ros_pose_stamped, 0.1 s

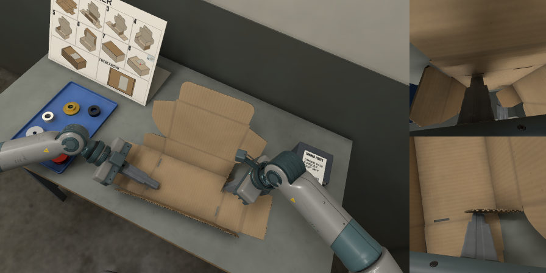R 564 -283 38, 10 29 -95, 91 -41 -3, 0. L 522 -56 19, -9 -86 -50, 99 -11 0, 0. Camera 266 -156 806, 51 -2 -86, 20 -97 14
right_pose: {position: {x: 0.5642, y: -0.2828, z: 0.0385}, orientation: {x: -0.830, y: -0.536, z: -0.121, w: 0.098}}
right_gripper: {position: 0.0000}
left_pose: {position: {x: 0.5217, y: -0.0557, z: 0.0189}, orientation: {x: 0.645, y: 0.579, z: -0.371, w: 0.333}}
left_gripper: {position: 0.0000}

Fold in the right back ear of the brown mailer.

right_pose: {position: {x: 0.5481, y: -0.3202, z: 0.0366}, orientation: {x: -0.798, y: -0.592, z: -0.060, w: 0.092}}
left_pose: {position: {x: 0.5194, y: -0.0544, z: 0.0005}, orientation: {x: 0.651, y: 0.587, z: -0.362, w: 0.317}}
left_gripper: {position: 0.0002}
